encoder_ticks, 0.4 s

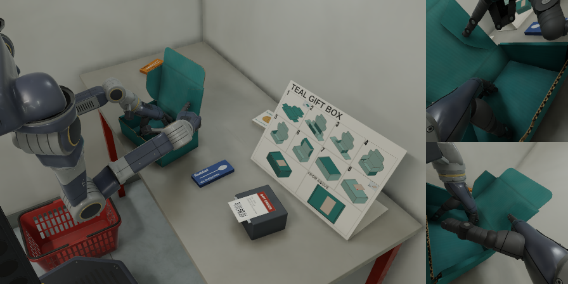R joints -47 15 49 91 34 -61 -55, 526 -32 890, 28 26 -93, 67 64 38, 66, tips 117 13 63, 17 148 91, 5 40 64, -9 38 58, -21 37 55. L joints 22 8 -34 92 10 -61 -9, 488 112 816, 1 0 -100, -94 34 -1, 89, tips 15 5 125, 21 -96 126, 4 -102 125, -12 -99 122, -28 -99 105. Torso joints 635. Base. Camera -60 -914 1774, 47 59 -66, 78 -62 0
1509,2224,2606,3082,2430,1351,1425,66,117,13,63,17,148,91,5,40,64,-9,38,58,-21,37,55,2296,2137,1666,3098,2159,1350,1946,89,15,5,125,21,-96,126,4,-102,125,-12,-99,122,-28,-99,105,635,0,0,2048

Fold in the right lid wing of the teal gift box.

1506,2218,2606,3091,2428,1350,1434,66,118,12,63,36,145,95,5,40,64,-9,37,58,-21,37,55,2297,2131,1666,3078,2160,1364,1938,75,15,-2,125,21,-95,126,4,-99,125,-12,-100,122,-28,-99,105,634,0,0,2048
